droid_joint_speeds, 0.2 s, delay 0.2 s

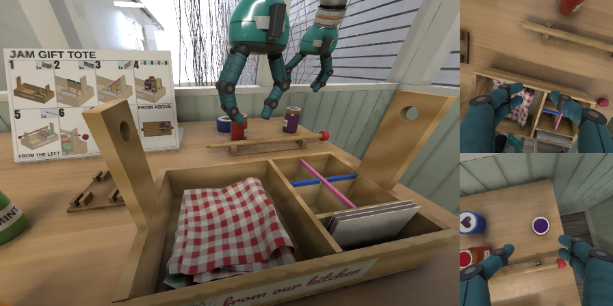R joints 87 55 -66 60 -101 77 -57, 668 -324 173, 35 -5 -93, -14 -99 0, 70, tips 0 -44 145, 12 43 147, -12 43 147. L joints 103 14 -73 66 -86 92 -5, 456 -100 155, 0 3 -100, 21 -98 -3, 42, tips 0 30 146, 12 -29 147, -12 -29 147. Torso joints 486. Base. Head -10 30. Camera 197 -16 227, 85 -15 -50, -17 -99 0

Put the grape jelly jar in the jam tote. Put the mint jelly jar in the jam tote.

[0.01, -0.09, -0.01, -0.21, 0.02, -0.01, -0.14, 0.43, 0.000, 0.000, 0.000, 0.000, 0.000, 0.000, 0.000, 0.006, 0.000, -0.16, 0.59, 0.03, 0.59, 0.02, -0.03, 0.47, 0.58, 0.000, 0.010, 0.000, 0.000, -0.008, 0.004, 0.000, -0.010, 0.000, 0.000, 0.000, 0.000, 0.00, 0.00, 0.00]
